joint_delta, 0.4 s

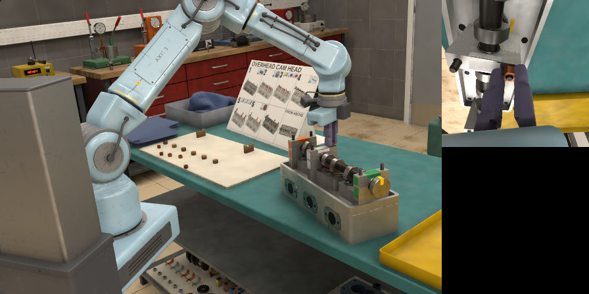R joints 28 44 -37 89 12 67 20, 417 -438 165, 0 0 -100, 92 -38 0, 12. Torso joints 505. Base. Camera -688 -627 535, 87 39 -32, 38 -92 -9

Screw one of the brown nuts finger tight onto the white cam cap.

R474517449499536521644488 B500500500
